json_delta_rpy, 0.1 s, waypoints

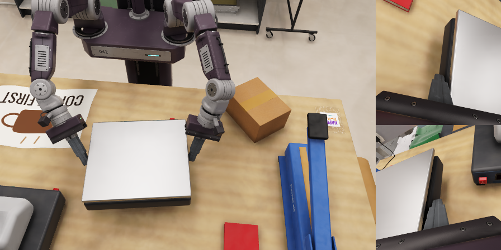R 659 -55 96, 53 51 -68, 41 -86 -32, 0. L 610 289 99, 33 -26 -91, 4 -96 29, 0. Camera 1172 304 1003, -61 -4 -79, -9 100 2

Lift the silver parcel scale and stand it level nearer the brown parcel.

{"right": {"position": {"x": -43.3, "y": 36.3, "z": 10.0}, "rotation": {"roll": 2.4, "pitch": 0.1, "yaw": 3.6}}, "left": {"position": {"x": -26.1, "y": 12.6, "z": 5.0}, "rotation": {"roll": -2.3, "pitch": -0.7, "yaw": -3.0}}}
